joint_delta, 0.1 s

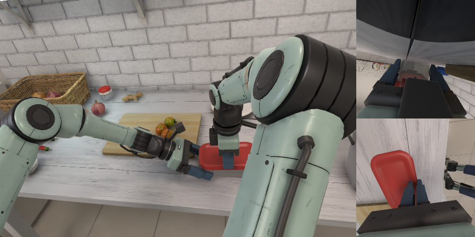R joints 5 30 13 95 -35 54 -70, 411 -183 77, 1 0 -100, -100 -8 -1, 11. L joints -4 59 9 83 56 38 50, 449 -120 21, 7 -86 -50, 100 9 0, 77. Torso joints 283. Camera -66 -202 594, 77 23 -59, 18 -97 -14

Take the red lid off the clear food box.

R498492503498504510498489 L500500500501500500500490
